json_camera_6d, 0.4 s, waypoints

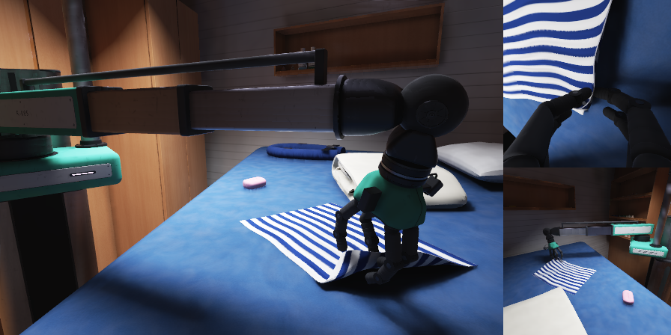R 180 140 478, -12 86 50, 41 50 -76, 1, tips 18 0 142, 18 17 142, -18 33 147, -18 -33 147. Camera 298, -2 -98 -21
{"arm": {"position": [0.180, 0.140, 0.478], "rotation": [0.904, -0.112, 0.412, 0.410, 0.498, -0.764], "gripper": 0.001, "thumb": [0.018, 0.000, 0.142], "index": [0.018, 0.017, 0.142], "middle": [-0.018, 0.033, 0.147], "ring": [-0.018, -0.033, 0.147]}}

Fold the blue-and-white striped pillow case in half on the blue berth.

{"arm": {"position": [0.181, 0.171, 0.485], "rotation": [0.904, -0.112, 0.412, 0.409, 0.499, -0.764], "gripper": 0.001, "thumb": [0.018, 0.007, 0.138], "index": [0.018, 0.011, 0.141], "middle": [-0.018, 0.033, 0.147], "ring": [-0.018, -0.033, 0.147]}}
